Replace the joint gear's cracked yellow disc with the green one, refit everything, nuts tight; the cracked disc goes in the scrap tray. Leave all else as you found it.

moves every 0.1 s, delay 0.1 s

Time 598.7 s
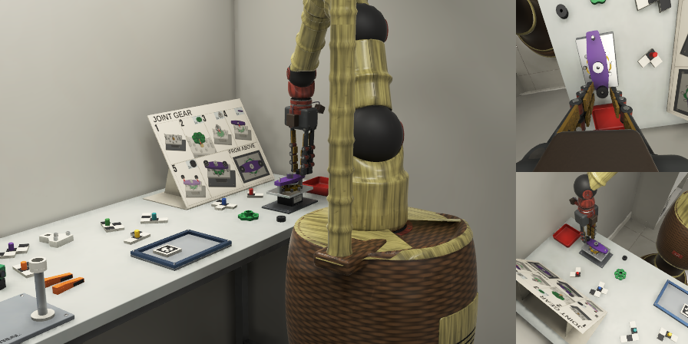C514 R530623745500600500445500583034e545489662

R500498499500557500500
R500498498499557500500
R500498499499557500500
R500498499500557500500
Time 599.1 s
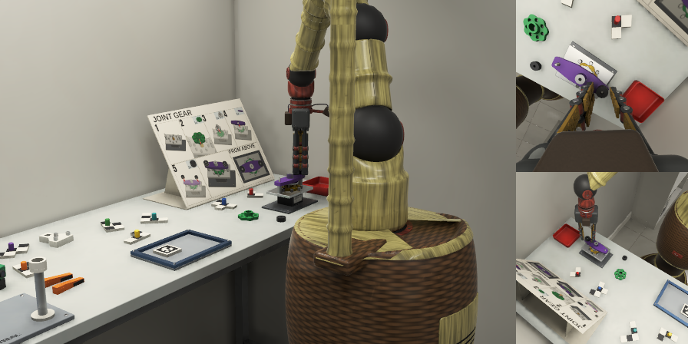C514 R530623745500600500525500597034e545490662

R500498499500557500500
R500498498500557500500
R500498498500557500500
R500498498500557500500
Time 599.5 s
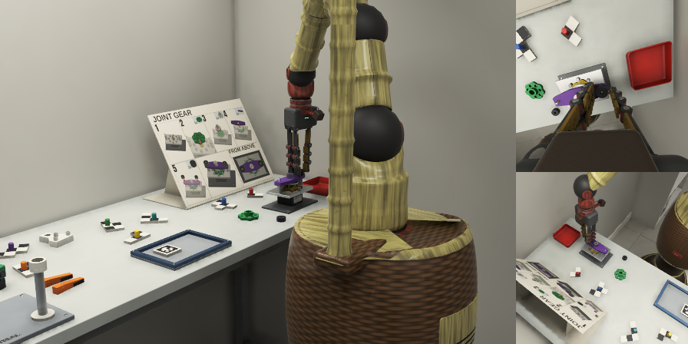C514 R530623745500600500589500546034e545490662

R500498499500557501500
R500498499500557501500
R501498499500557500500
R501498498500557500500
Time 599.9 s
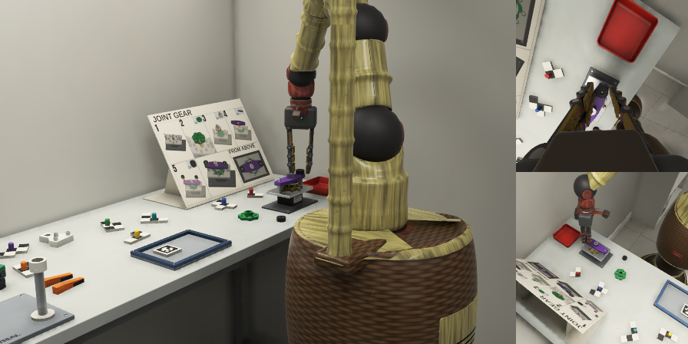C514 R530623745500600500594500465034e545490662

R500498498500556500500
R500498498500556500500
R500498499500557501500
R500498499500557501480
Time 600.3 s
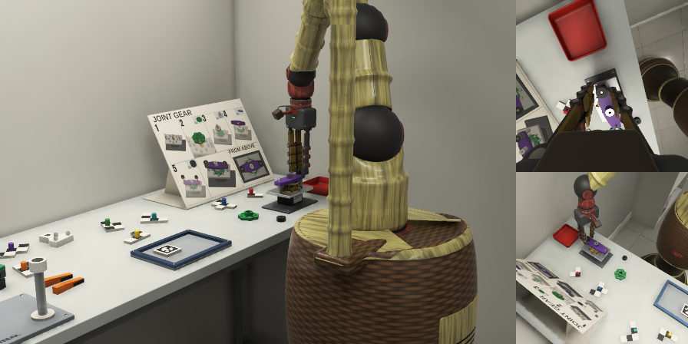C514 R530623745500600500537500407034e545490662

R500498499500557500500
R500498498499553500500
R500498498500534500500
R500498499500509500500
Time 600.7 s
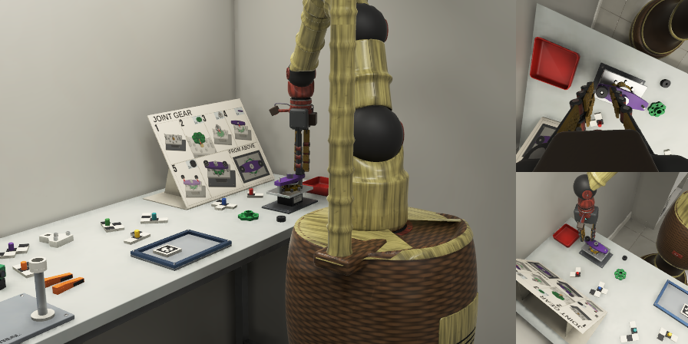C514 R530623745500600500468500405029e545490662

R500498499500479500500
R500498499501455500500
R500498499501445500500
R500498499501443500500
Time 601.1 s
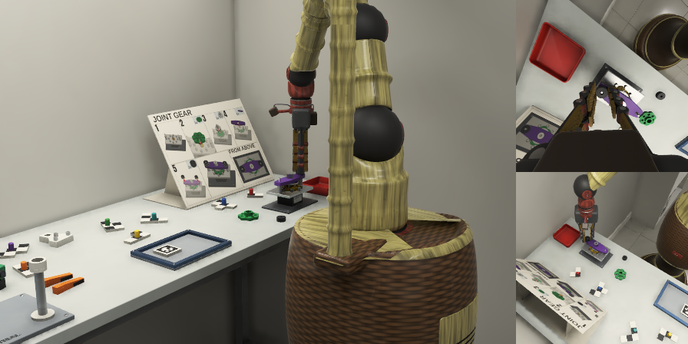C514 R530623745500600500519500402024e545490662

R500498499500443500500
R500498498500443500500
R500498498501443500500
R500498498501443500500
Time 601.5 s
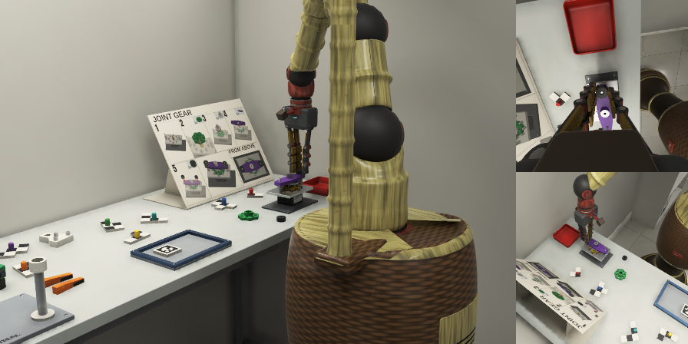C514 R530623745500600500586500448024e545490662

R500498498500443500500
R500498498500443500500
R500498498500443500500
R500498498500443500500
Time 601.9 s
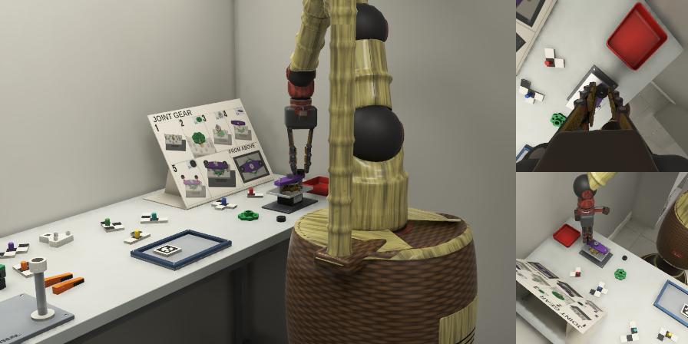C514 R530623745500600500596500529024e545490662

R500498498501443500500
R500498498501443500500
R501498498500443500500
R501498498500443500500
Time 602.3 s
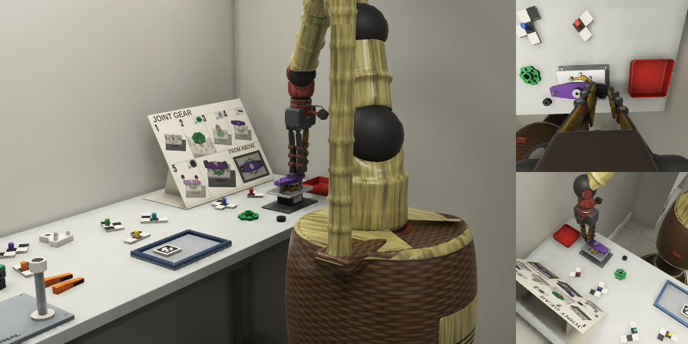C514 R530623745500600500552500585024e545490662

R501498498501443500500
R501498498501443500500
R501498498501443500500
R501498498501443500500
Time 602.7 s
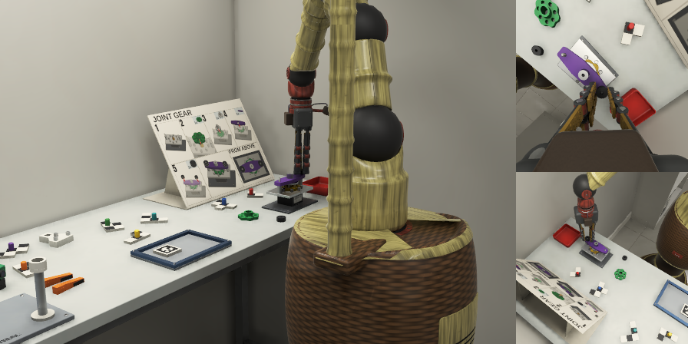C514 R529623745500600499462500592024e545490662

R501498498501443500500
R501498498501443500510
R501498498501443500500
R501498499502447500500
